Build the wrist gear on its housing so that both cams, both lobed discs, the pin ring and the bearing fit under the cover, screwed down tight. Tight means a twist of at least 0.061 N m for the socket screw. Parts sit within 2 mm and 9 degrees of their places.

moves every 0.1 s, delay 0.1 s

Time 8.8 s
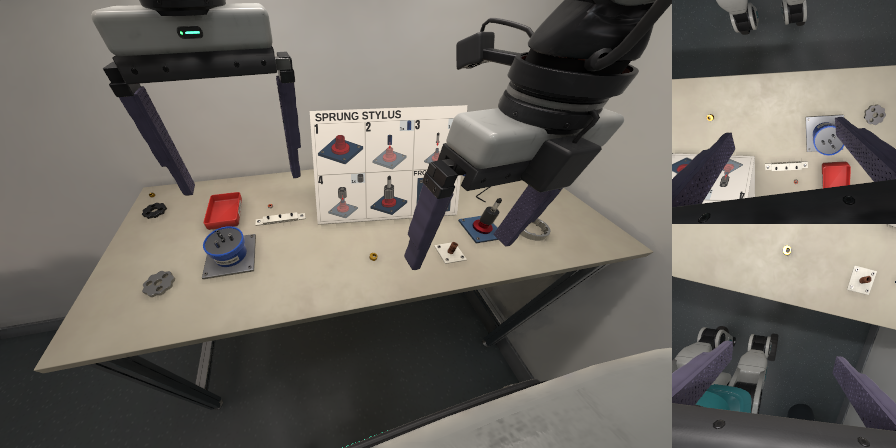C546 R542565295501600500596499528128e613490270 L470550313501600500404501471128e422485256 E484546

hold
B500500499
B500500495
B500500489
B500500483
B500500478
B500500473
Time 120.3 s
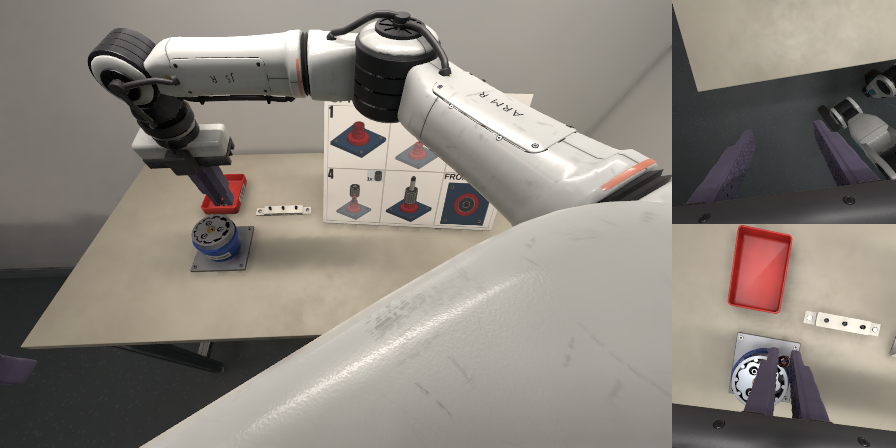C553 R441597332500599513600499507015e517529320 L401583252499600500600501504075e377523181 E470553

R487508475
R494508487
R498507496
R499504500
hold
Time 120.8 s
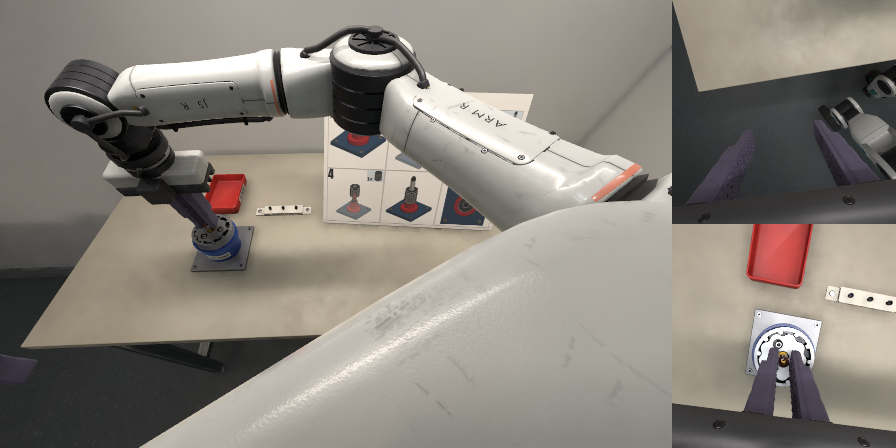C553 R435600320500599513600499507015e511531316 L401583252499600500600501504075e377523181 E470553

R500500500
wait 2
R500502501
R500504501
R501504500
R501502500
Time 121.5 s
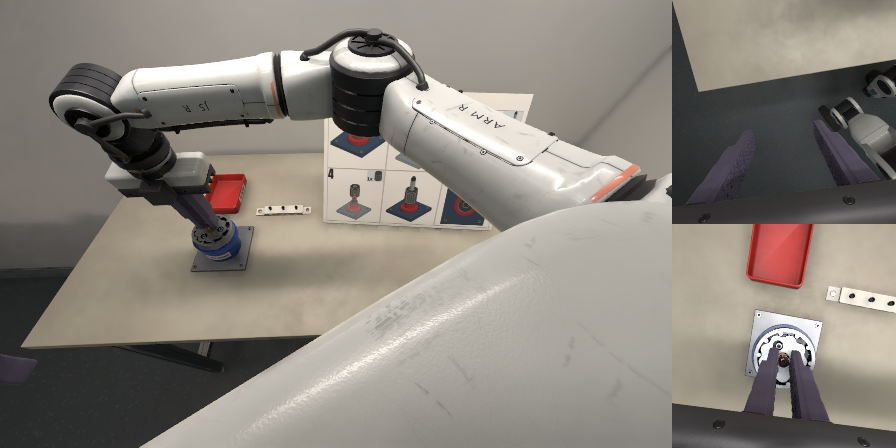C553 R435601320500599513600499507015e511532316 L401583252499600500600501504075e377523181 E470553

R501501501
R500501502
R500501501
R499501499
R499501497
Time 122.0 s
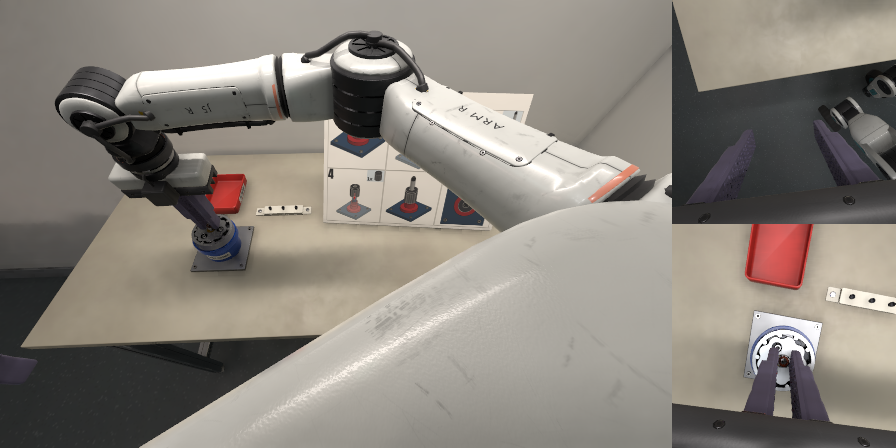C553 R435602321500599513600500507015e511532316 L401583252499600500600501504075e377523181 E470553

R500501497
R501502498
R502501500
R502500501
R501500502
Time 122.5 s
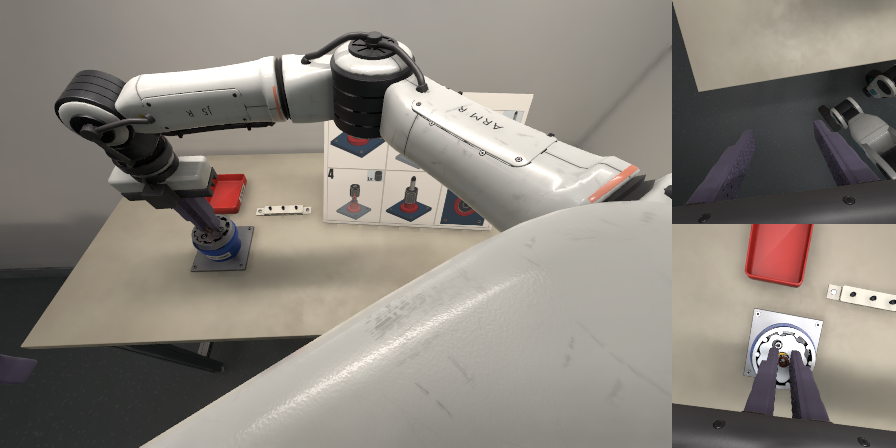C553 R435603320499599513600500507015e511532317 L401583252499600500600501504075e377523181 E470553

hold
R500500503
R500501502
R500501501
hold
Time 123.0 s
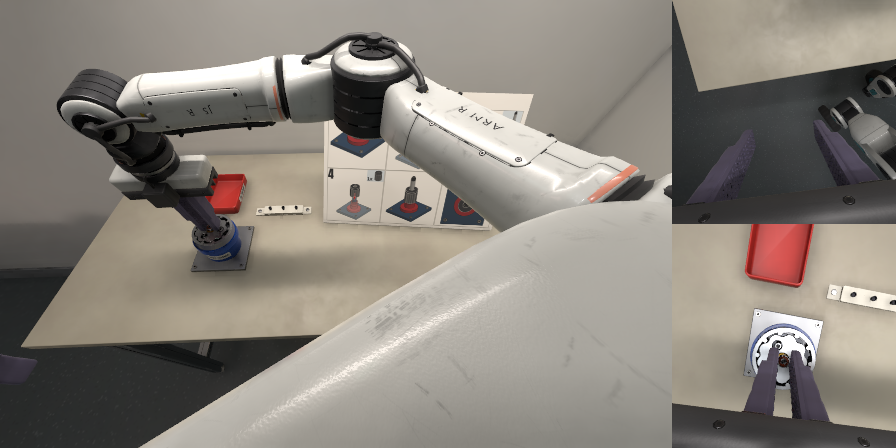C553 R435603320499599512600500508015e511532317 L401583252499600500600501504075e377523181 E470553

R500501501
hold
hold
R500501501
hold
R500501501
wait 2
R500501501501500500527
hold
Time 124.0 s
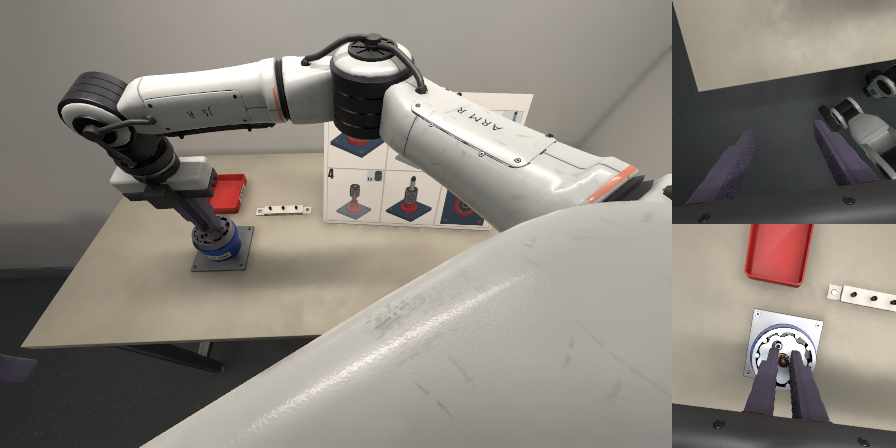C553 R435603320500599513600499507015e511533317 L401583252499600500600501504075e377523181 E470553

hold
hold
R500500499
hold
hold
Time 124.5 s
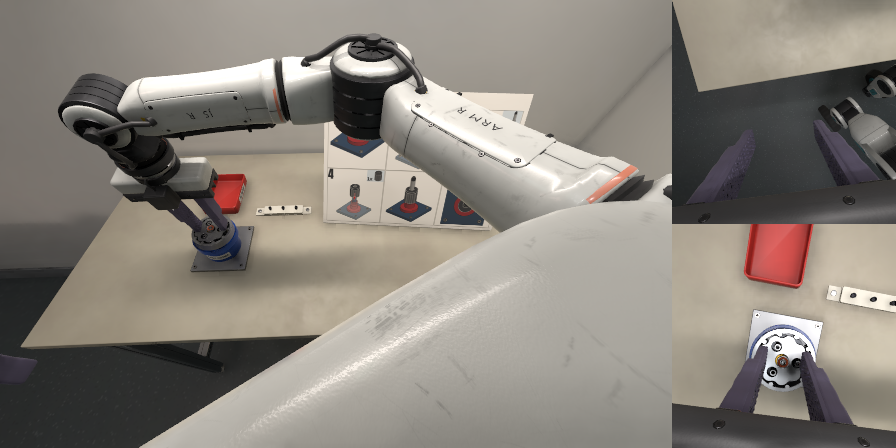C553 R435603320500599513600499507042e511533316 L401583252499600500600501504075e377523181 E470553

R500499500
hold
hold
R500495500
R500486500
R510479499
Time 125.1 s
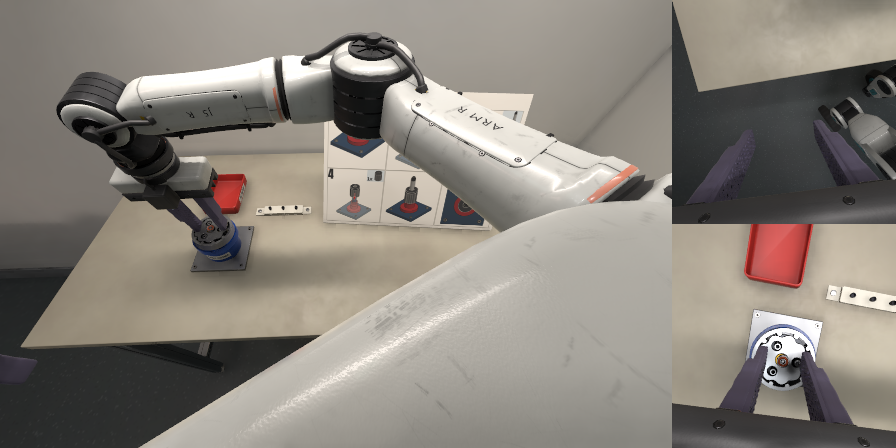C553 R435602320500599513600499507042e511532316 L401583252499600500600501504075e377523181 E470553

R528477497500502500500
R545481493500503500500
R558488489499504499500
R564493486499505499500
R566493486500505499500
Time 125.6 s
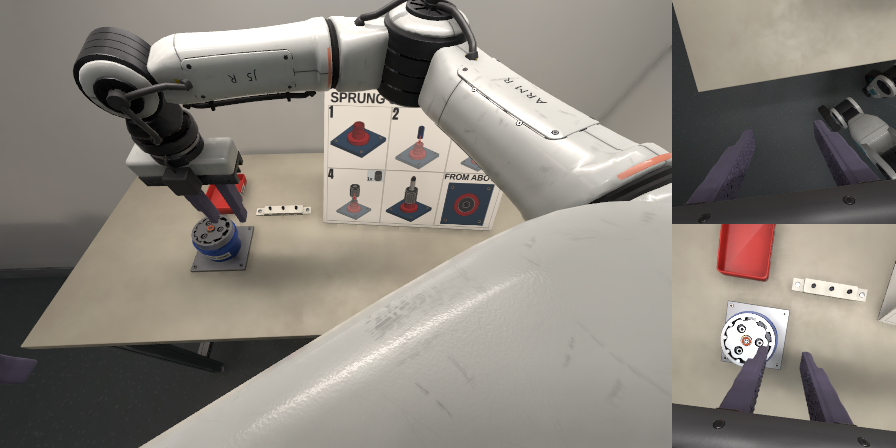C553 R453592317500599514600500504042e527526325 L401583252499600500600501504075e377523181 E470553

R566492486500505499500e553491510
R565491485499505498500
R566491488499505498500
R567492493499506498500
R567494497499506498500
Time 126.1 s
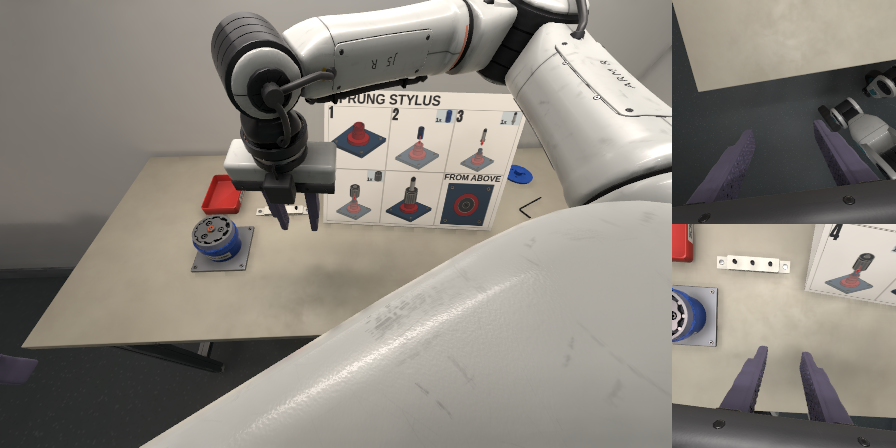C553 R489588310501599514600500495042e558523330 L401584252499600500600501504075e377523181 E470553

R565495502500506498500
R565497508500506499500
R566499515500506499500
R567500518500507498500
R566499519500507498500
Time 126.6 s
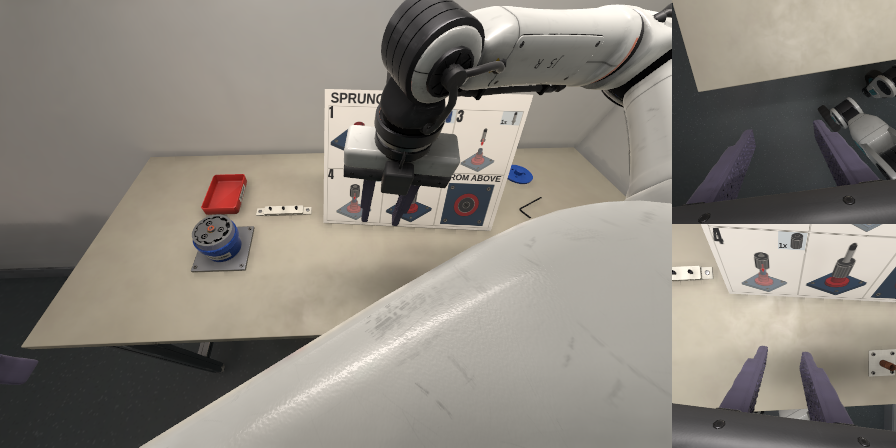C553 R525585313502599515599500484042e597527319 L401583252499600500600501504075e377523181 E470553

R565499520500506499500
R566501522500506498500
R567502522501507498500
R567502519501507498500e527516443
R567502517501506499500e519517448
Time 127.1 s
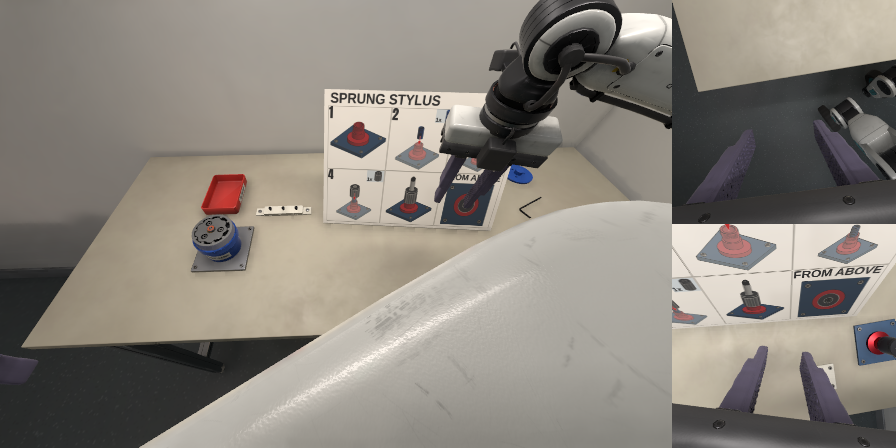C553 R560586325505599514596499471042e626536288 L401583252499600500600501504075e377523181 E470553

R566502518501506499500e513514456
R565503520501507499500e509503463
R564504524501507498500
R562508530501507498500
R558514537501506499500
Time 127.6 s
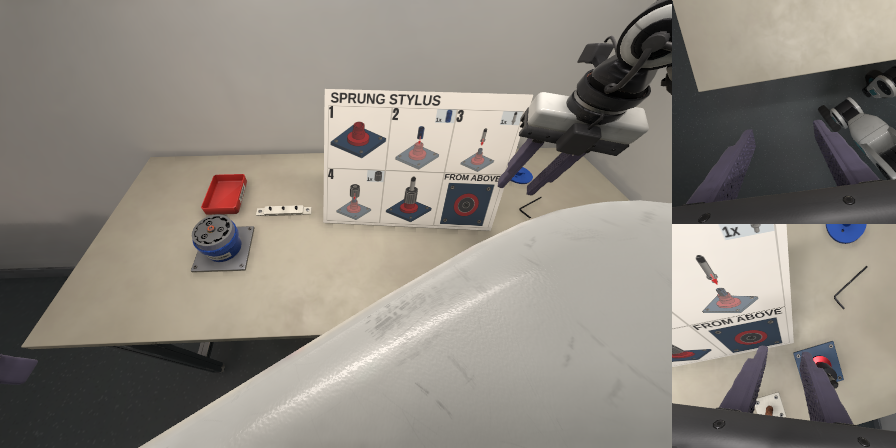C553 R596587335507599515592499460042e633540266 L401583252499600500600501504075e377523181 E470553

R551519542501506499500e498497513
R544523545502506498500e496498522
R538525547502506498500e493497529
R536527550502506498500
R534527551502505499500
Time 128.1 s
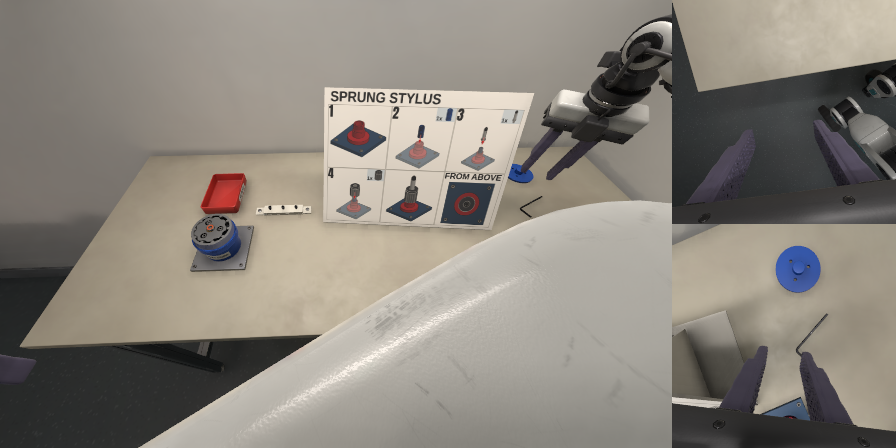C553 R621597358509599514586499450042e631538275 L401583252499600500600501504075e377523181 E470553

R533526548502505499500
R529521541502504498500
R523515530502503498500
R517510520
R513506513501501499500
